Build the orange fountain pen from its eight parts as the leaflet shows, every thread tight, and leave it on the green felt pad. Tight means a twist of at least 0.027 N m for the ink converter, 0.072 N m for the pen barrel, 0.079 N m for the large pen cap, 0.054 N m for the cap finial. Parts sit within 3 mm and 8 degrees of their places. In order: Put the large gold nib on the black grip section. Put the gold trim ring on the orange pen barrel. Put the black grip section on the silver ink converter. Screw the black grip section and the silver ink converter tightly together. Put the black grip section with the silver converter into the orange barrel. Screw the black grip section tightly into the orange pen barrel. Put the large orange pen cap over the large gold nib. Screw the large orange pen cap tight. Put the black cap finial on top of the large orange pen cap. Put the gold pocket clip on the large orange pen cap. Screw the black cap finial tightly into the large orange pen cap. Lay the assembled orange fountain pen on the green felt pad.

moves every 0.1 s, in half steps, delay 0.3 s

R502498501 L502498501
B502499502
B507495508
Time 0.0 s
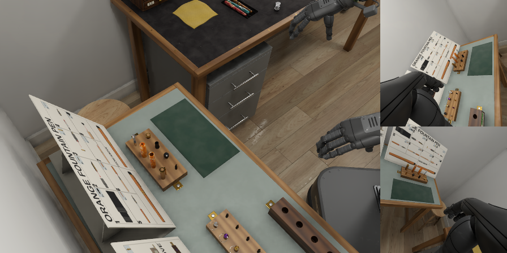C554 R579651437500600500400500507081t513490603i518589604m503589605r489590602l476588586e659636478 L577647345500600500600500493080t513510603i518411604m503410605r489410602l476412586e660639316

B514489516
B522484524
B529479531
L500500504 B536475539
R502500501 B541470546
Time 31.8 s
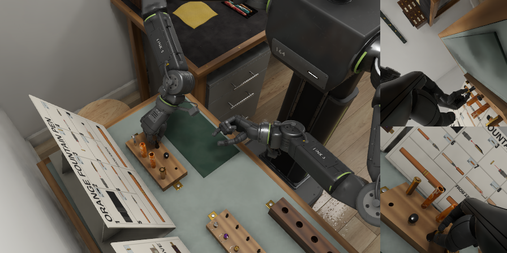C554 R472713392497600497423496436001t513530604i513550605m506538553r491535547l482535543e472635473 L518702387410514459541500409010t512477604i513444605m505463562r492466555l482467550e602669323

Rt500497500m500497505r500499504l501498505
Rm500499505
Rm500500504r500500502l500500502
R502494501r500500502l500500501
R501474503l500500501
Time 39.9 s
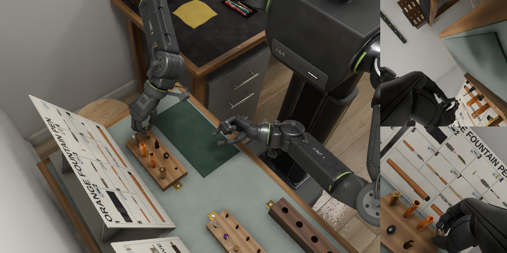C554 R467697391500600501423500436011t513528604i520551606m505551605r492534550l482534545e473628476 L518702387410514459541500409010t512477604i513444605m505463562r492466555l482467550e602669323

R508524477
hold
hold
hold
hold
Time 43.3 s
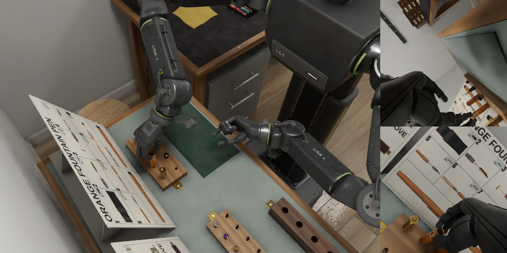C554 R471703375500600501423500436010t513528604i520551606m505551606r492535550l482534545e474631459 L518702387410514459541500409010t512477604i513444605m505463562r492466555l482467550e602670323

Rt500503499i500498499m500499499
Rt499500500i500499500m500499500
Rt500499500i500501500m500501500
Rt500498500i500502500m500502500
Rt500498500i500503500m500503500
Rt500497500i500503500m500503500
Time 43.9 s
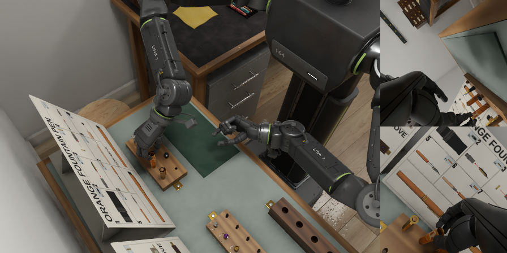C554 R471703375500600500423500436011t512528604i520551605m505551605r492535550l482534545e474631459 L518702387410514459541500409010t512477604i513444605m505463562r492466555l482467550e602670323

Rt500496500i500505500m500505500r500500502l500500501
Ri500503500r500499504l500499503
hold
Rr500499503
Rl501499502
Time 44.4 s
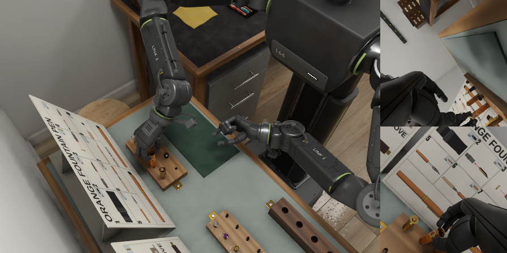C554 R471703375500600501423500436019t512524605i520555606m505555606r492535550l482534545e474631459 L518702387410514459541500409010t512477604i513444605m505463562r492466555l482467550e602670323

Rr500500502l500500501
R501490503l500500501
R501474503r500500501l500500501
R502464508500508500500
R504466518500524500500
R505476532500544500500i500499500m500499500
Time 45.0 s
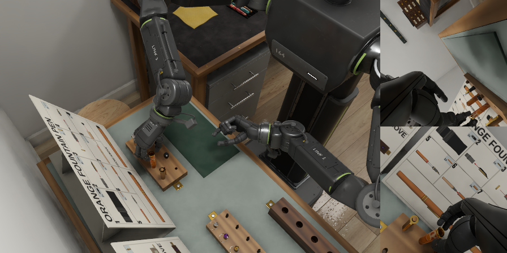C554 R471703375500600501423500436023t512522605i520557606m505557605r492534555l482533549e474631459 L518702387410514459541500409010t512477604i513444605m505463562r492466555l482467550e602670323

R507488548500564500500e505480491
R509494558500578500500t500501500e512460475
R507498564500586500500m500499500e520440461
R505502560502586501500e525434452
R505514556502578501500e528442447
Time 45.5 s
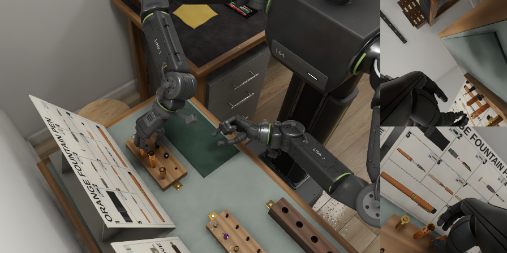C554 R471698380501600500410501456022t512522605i520556606m505557605r492534555l482533550e474628460 L518702387410514459541500409010t512477604i513444605m505463562r492466555l482467550e602670323

R503532543502560501500e527460444
R502556529
R502570517502518501500e508518458
R501572510
R501556505
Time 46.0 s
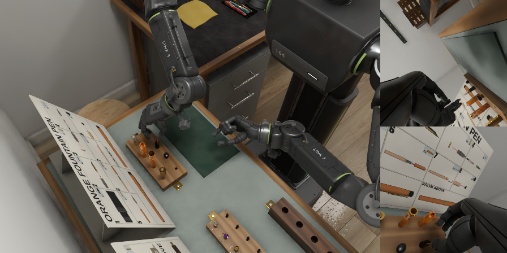C554 R472701390501600499400501505021t512523605i520556606m505556605r492534555l482533550e478618453 L518702387410514459541500409010t512477604i513444605m505463562r492466555l482467550e602670323

R502534504
hold
hold
hold
hold
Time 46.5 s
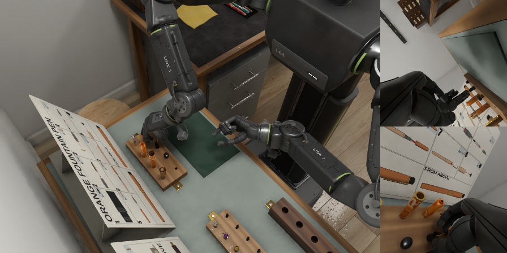C554 R472712392501600500400501510021t512523605i520556606m505556605r492534555l482533550e479622447 L518702387410514459541500409010t512477604i513444605m505463562r492466555l482467550e602669323

R499508502
R499518502
R499524502
R501524503
hold
hold
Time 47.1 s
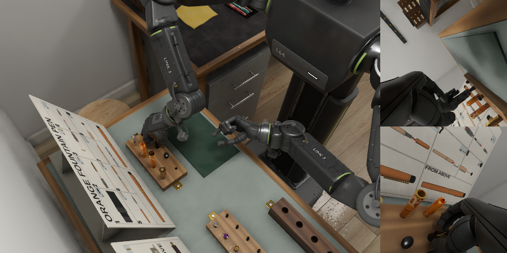C554 R472714392500600500400500510021t512523605i520556606m505556605r492534555l482533550e479623447 L518702387410514459541500409010t512477604i513444605m505463562r492466555l482467550e602669323

R502502501
Rt500503500i500496500m500497500
Rt500505500i500494500m500495500
Ri500494500m500494500
Rt500505500i500494500m500494500
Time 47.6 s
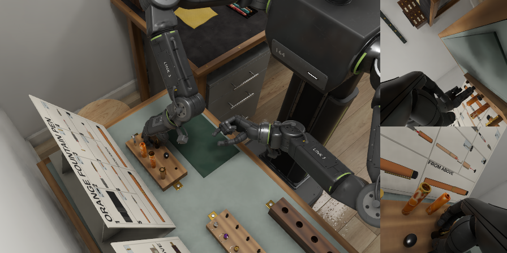C554 R472717392501600500400500510021t512523605i520556606m505556605r492534555l482533550e479625446 L518702387410514459541500409010t512477604i513444605m505463562r492466555l482467550e602669323

Rt500502499i500498499m500499499
Rt501507498i499496498m500497498r500500499l500500499
Rt501511497i499494498m500496498r500500497l501500498
Rt501512496m499495498
Rt501510497i499494498l501500498
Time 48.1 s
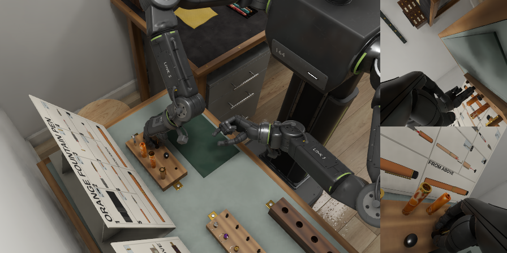C554 R472717392500600500400500510008t512528605i520549606m505549605r492534555l482533550e479625446 L518702387410514459541500409010t512477604i513444605m505463562r492466555l482467550e602669323

Rt501510497i499493498m499494498r500500498l500500498
Rr500500498l500500498
Rr500500498l500500498
hold
Rt501506498i498495498m501498499r500500498l500501498
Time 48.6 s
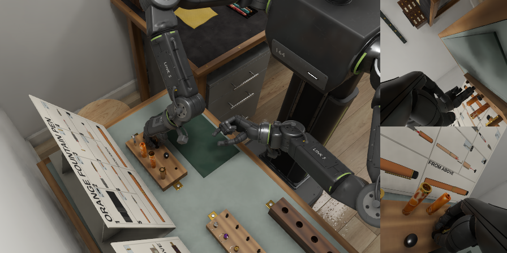C554 R472717392500600500400500510005t512531604i520548605m505548605r492534552l483533547e479625446 L518702387410514459541500409010t512477604i513444605m505463562r492466555l482467550e602669323

Rr500500498
Ri498496498r500501498
Rl500501499
hold
hold
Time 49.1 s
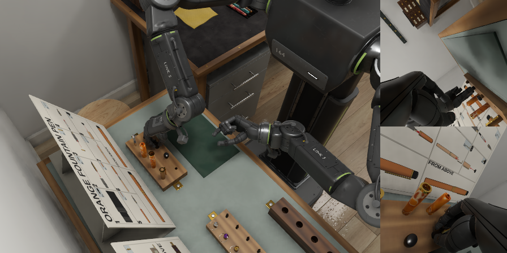C554 R472717392500600500400500510005t513530604i520548605m505548605r492534549l482534544e479625446 L518702387410514459541500409010t512477604i513444605m505463562r492466555l482467550e602669323

R502480501500498500500t500507498r499501499
R502460501500494500500e503470511
R502436501500474500500
R503424502500452500500
R503426502500426500500e487458583
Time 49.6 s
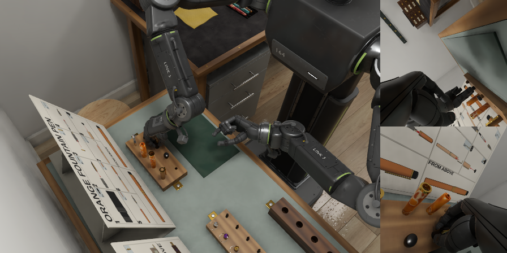C554 R472716392500600500400500509006t513530604i520548605m505548605r492535548l482534544e479625446 L518702387410514459541500409010t512477604i513444605m505463562r492466555l482467550e602669323

R503434502500408500500t500509497m500497498r500501499e475494612
R499446502500396500500t501510497i499494498m500496498e469532635
R494452503500392500500t501511496l500501499e475546637 L496500502
R484460504499390502500e484548629 L479502509501500498500t500495499i500505499
R478466506497390501500m499495498 L456502516t500498500i500502500
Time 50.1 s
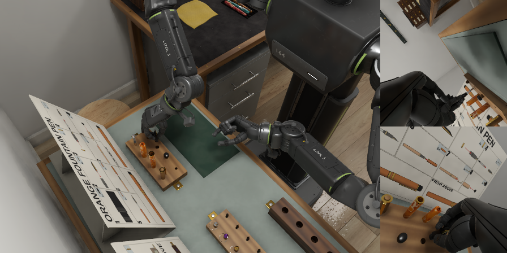C554 R473704391501600501403501477006t512530604i520548605m505548605r491536548l482535543e477617457 L518702387410514459541500409010t512477604i513444605m505463562r492466555l482467550e602670323

R471474506498388499500t501510497e499526587 L425506526502500497500t501493498i501507498
R465480505498388499500 L400506535503500495500t502484495i503515495m500500497r500500498l501500498
R459486504498390499500e500526541 L383508539504500493500t500500501i500500501m500500501r500499500l501500500
R452488503496394500500e496548523 L374508543505500491500t500494498i500506498m500500499r500500499l500500499
R451490502494394499500 L371510544505500491500t499505503i498495503m500500502r500500501l500500501
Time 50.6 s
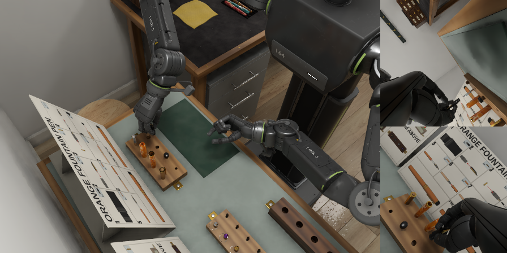C554 R470696392500600502443502418005t512531604i520548605m505548605r491536547l482536543e474623480 L512703389410515460541500409006t513474604i513448605m505463562r492466555l482467550e597670324

R452490503494392499500 L369510545505500491500t500495498i500505498m500500499r500500499l500500499e392492565
R460494502494394499500 L374512539505500491500t499505502i499495502m500500501r500500501l500500501
R468496503494400499500 L383514528504500493500t500498500i500502500
R477508501497424498500 L402520511t501490496i502510496m500500499r500500499l500500499
R486518501498450499500 L419524497t500500501i500501501m500500501r500500501l501500500
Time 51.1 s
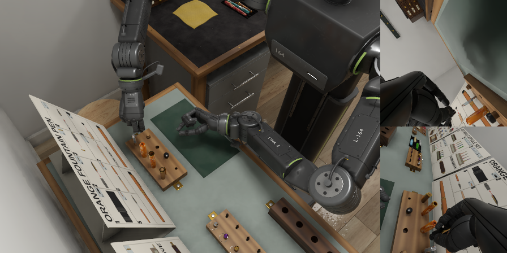C554 R461695393499600503512503401004t512531604i520548605m505547604r491536547l482536543e473632485 L488706397411520460541500409000t513468603i514453605m505463562r492466555l482467549e576671334

R493520501498474499500 L434526486t501495499i501504499m500500499r500500499l501500499
L448526482t500504502i499497502m500500501r500500501l500500501
Rt500505498i499495499m500498499 L467520486t500502501
hold
Li500499500
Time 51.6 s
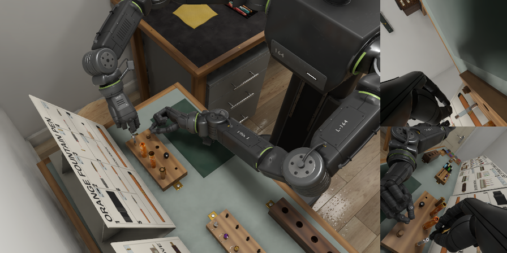C554 R455696393500600500557500418004t512531604i520548605m505547604r491536547l482536543e472640476 L468710399412524460541500409000t513466604i514455605m505463562r492466555l482467549e565672344

Rt500507498m500497499
hold
hold
hold
hold
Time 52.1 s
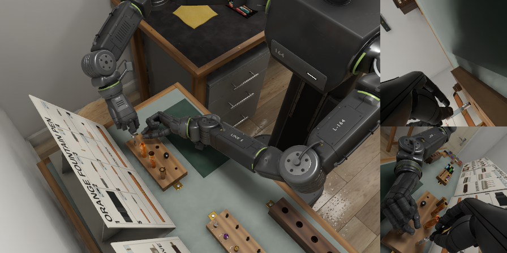C554 R455697393500600500558500419005t512530604i520548606m505547604r491536547l482536543e472640476 L464712397411524460541500409000t513468604i514453606m505463562r492466556l482467550e564674347

R504496498 L504498498
hold
hold
R504498500
hold
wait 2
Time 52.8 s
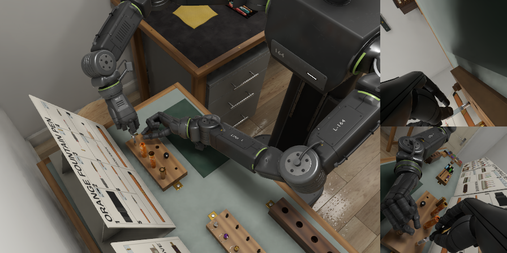C554 R455697393500600500558500419005t512530604i520548606m505547605r491536547l482536543e472640476 L464712397411524460541500409000t513468605i514453606m505463562r492466556l482467550e564674347

R502500501499500495500
R499504502495500488500
R499508502495500485500
R499512502494500487500
R501510503
hold
R503502502501500498500
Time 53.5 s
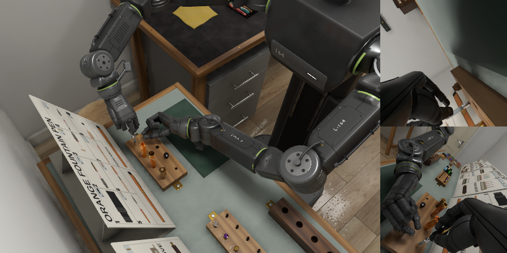C554 R455698393505600498558496419005t512530604i520548606m505547605r491536547l482536543e472642475 L464712397412524460541500409000t513468605i514453606m505463562r492466556l482467550e564674347

hold
hold
hold
R503500499
R504500498
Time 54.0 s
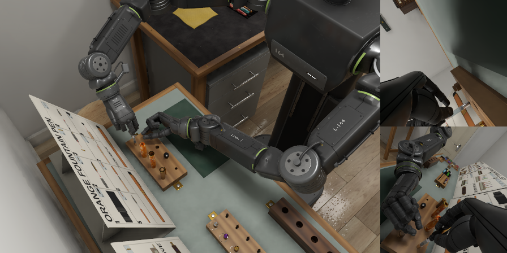C554 R455699394508600497558493419005t512530604i520548606m505547605r491536547l482536543e472644475 L464712397411524460541500409000t513468605i514453606m505463562r492466556l482467550e564674347

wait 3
R503500499
R503504499
R503508499t501506499i499494498r500500501l500499501e501500494
R504510500
R504508500
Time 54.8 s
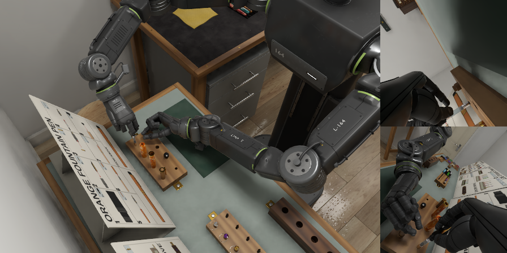C554 R455700393508600497558493419005t512530604i520548606m505547605r491536547l482536543e472644475 L464712397412524460541500409000t513468605i514453606m505463562r492466556l482467550e564674347

R504508500t500505498i499496498m500499499
R504508500t500504499i499497499r500499501l501500501
Rm501500500
Rt501505499r500499502l501499502
R503498499t501508497i499495498m500498499r500500501l500500501
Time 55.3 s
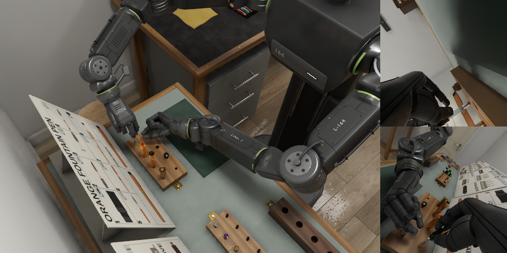C554 R455701393509600497558493419005t512530605i520547605m505547604r491536548l481535543e472644474 L464712397412524460541500409000t513468605i514453606m505463562r492466556l482467550e564673347

Rr500500499
Rt501507498l500501499
Rm500497499
hold
hold
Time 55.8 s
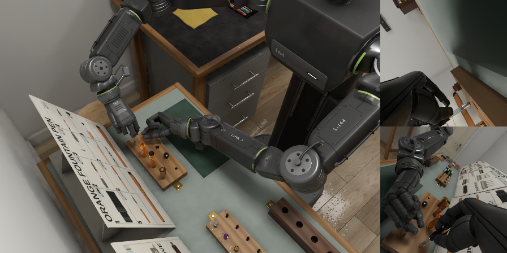C554 R455702393508600497558493419005t512530604i520547605m505547604r491535549l482534545e472644474 L464712397411524460541500409000t513468605i514453606m505463562r492466556l482467550e564674347

Rt501504499i499497499m500499499 L493500496
Rt500501500i500499500m500500499 L483504490
R502498501t500499500i500501500m500501500 L475506488
Rt500498500i500502500m500502500 L475508488
R501498498503500502500t500498500i500502500m500503501 L479506488
R499498497505500503500t500497500i500503500m500503500 L486504492
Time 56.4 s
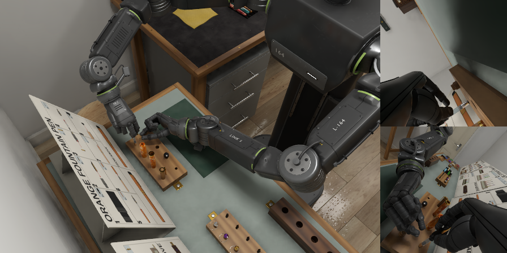C554 R455702393508600497558493419006t511529605i520548606m505548604r491535548l482535544e472644474 L462713396411524460541500409000t513468605i514453606m505463562r492466556l482467550e564674347

R499496495509500505500t500495500i500506500m500505501r500500502l500500501 L491500495
R499496495509500505500t501496500m500505501r500499504l500500502 L495500497
R499498497507500504500r500499503l500498504 L498500496
R501498498505500503500m500502500l500499503
Rr500500502 L501498498
